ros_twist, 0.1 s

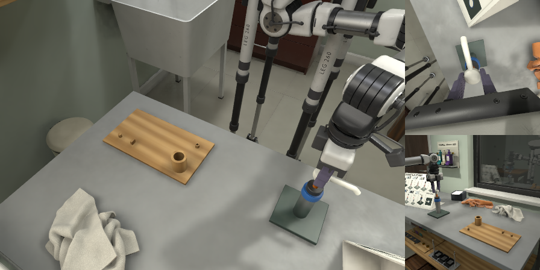R 632 311 187, 1 0 -100, 99 12 1, 34. Base. Camera 1050 299 678, -54 -39 -75, -59 80 1

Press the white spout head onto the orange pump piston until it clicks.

twist: {linear: {x: -0.003, y: -0.001, z: -0.010}, angular: {x: 0.00, y: 0.00, z: 0.00}}
gripper: {position: 0.000}
cmd_vel: {linear: {x: 0.000, y: 0.000}, angular: {z: 0.00}}
